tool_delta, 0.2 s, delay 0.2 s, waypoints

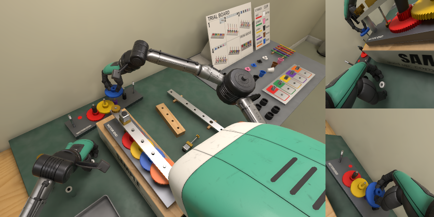R -156 509 541, -4 100 2, -90 -4 44, 16, tips 14 33 124, 24 63 125, 7 65 125, -10 43 56, -22 42 51. L -198 605 274, 0 100 2, 2 2 -100, 32, tips 15 -24 125, 24 -70 126, 6 -70 125, -10 -40 66, -21 -39 59. Base. Camera 621, 6 75 66, 100 -8 0

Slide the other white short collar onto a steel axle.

R500501500500500500486t502508498i499496499m500497499r500499501l501499501 L500500502499501500489t500495500i500509500m500506500r500500500l500500500 B500500500
